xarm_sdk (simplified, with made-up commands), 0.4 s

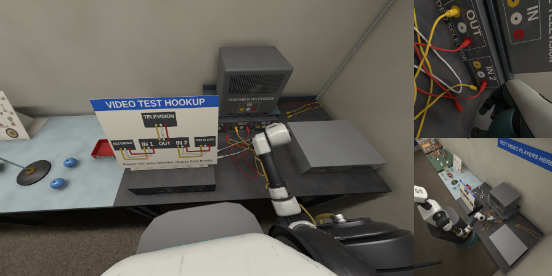R 438 -423 94, -5 -56 -83, 100 -6 -2, 12, tips 15 28 125, 15 65 125, 7 44 75, -10 40 66, -21 39 59. Base. Head -9 52. Camera 77 -16 661, 59 -9 -80, -15 -99 0
arm.set_servo_cartesian([437.8, -423.5, 93.6, -178.7, 34.3, 87.1])
arm.set_gripper_position(102)
arm.move_thumb(15.2, 28.1, 124.6)
arm.move_index(15.5, 65.4, 124.9)
arm.move_middle(6.5, 43.9, 74.6)
arm.move_ring(-9.9, 39.9, 65.9)
arm.move_little(-20.9, 38.7, 59.5)
base.move(0.0, 0.0, 0.0)
head.move(-8.7, 51.6)

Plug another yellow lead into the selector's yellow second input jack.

arm.set_servo_cartesian([412.8, -418.1, 88.3, -178.1, 36.4, 68.9])
arm.set_gripper_position(101)
arm.move_thumb(15.4, 28.1, 124.3)
arm.move_index(15.4, 65.5, 124.9)
arm.move_middle(6.4, 43.5, 74.0)
arm.move_ring(-10.0, 39.9, 65.7)
arm.move_little(-20.7, 38.7, 59.4)
base.move(0.0, 0.1, 0.0)
